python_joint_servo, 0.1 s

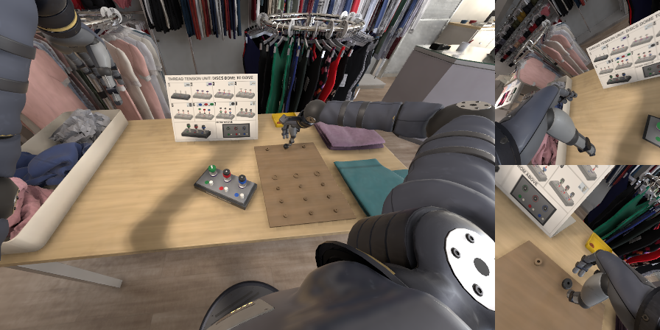R joints 108 76 -125 96 65 -44 48, 556 -481 65, 0 0 -100, 97 -25 0, 35, tips 15 22 125, 23 72 126, 6 72 125, -10 41 66, -21 40 59. L joints 90 6 -41 78 39 -115 43, 609 47 378, 0 0 -100, -100 0 0, 96, tips 15 12 123, 21 -106 124, 4 -106 125, -13 -107 122, -28 -104 102. Torso joints 653. Base. Camera 120 -38 543, 59 -32 -74, -47 -88 0
right.servo_j([1.891, 1.329, -2.181, 1.677, 1.126, -0.767, 0.840])
right.gripper.move(0.035)
right.move_thumb(0.015, 0.022, 0.125)
right.move_index(0.023, 0.072, 0.126)
right.move_middle(0.006, 0.072, 0.125)
right.move_ring(-0.010, 0.041, 0.066)
right.move_little(-0.021, 0.040, 0.059)
left.servo_j([1.568, 0.112, -0.718, 1.366, 0.687, -2.007, 0.750])
left.gripper.move(0.096)
left.move_thumb(0.015, 0.012, 0.123)
left.move_index(0.021, -0.106, 0.124)
left.move_middle(0.004, -0.106, 0.125)
left.move_ring(-0.013, -0.107, 0.122)
left.move_little(-0.028, -0.104, 0.102)
torso.move(0.653)
base.move(0.000, 0.000, 0.000)

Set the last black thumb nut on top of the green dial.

right.servo_j([1.863, 1.321, -2.184, 1.667, 1.105, -0.740, 0.864])
right.move_thumb(0.015, 0.021, 0.125)
right.move_ring(-0.010, 0.041, 0.065)
